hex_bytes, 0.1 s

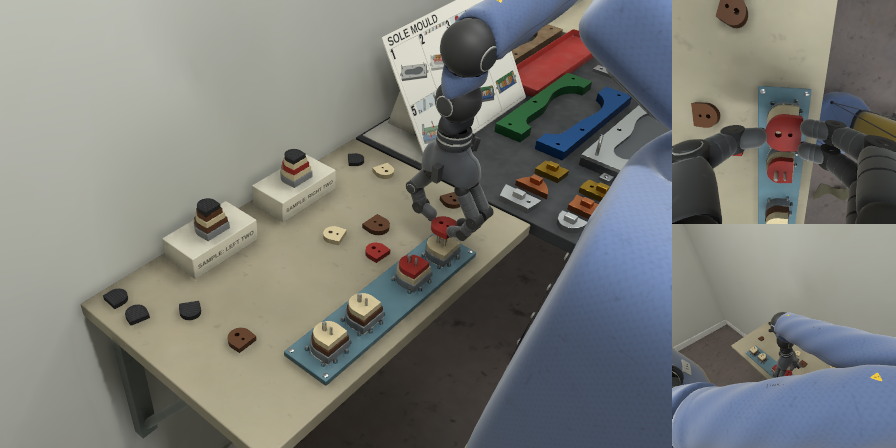R 209 881 1091, 1 100 0, 74 -1 -67, 37, tips 0 -32 159, 15 28 160, -15 28 160. Base. Camera 967, 1 63 78, 100 -1 0

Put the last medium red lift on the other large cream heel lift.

7FE804810800800800D9D800800800800800800800800800800800800
